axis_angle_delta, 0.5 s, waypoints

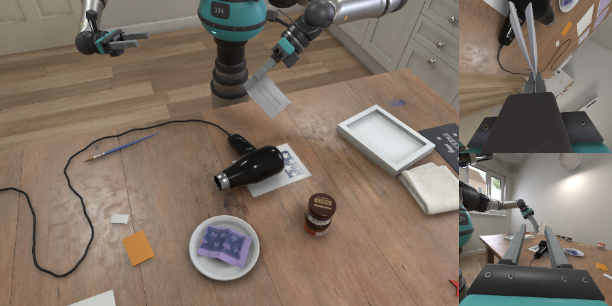R 339 -118 233, 0 95 31, 100 0 0, 40. L 360 227 209, 57 -49 -66, 80 18 57, 2. Camera 1024 499 744, -60 -29 -74, -45 89 1

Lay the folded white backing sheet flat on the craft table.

right position: 0.0 0.0 0.0; rotation: 0.61 -0.24 0.76 0.2
left position: -2.1 15.4 -11.6; rotation: 0.72 -0.56 0.42 34.7; gripper: 0.0
